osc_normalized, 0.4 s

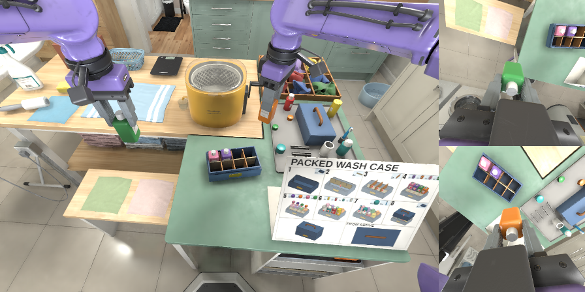R 556 -141 347, -1 0 -100, 82 -58 0, 38. L 453 223 381, 0 0 -100, 0 -100 0, 38. Base. Head 0 52. Camera 126 0 700, 62 0 -79, 0 -100 0

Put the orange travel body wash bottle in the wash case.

[0.103, 0.058, -0.202, 0.002, -0.009, 0.407, 0.40, 0.000, 0.000, 0.000, 0.000, 0.000, 0.000, 0.40, 0.000, 0.000, 0.000, 0.000, 0.000]
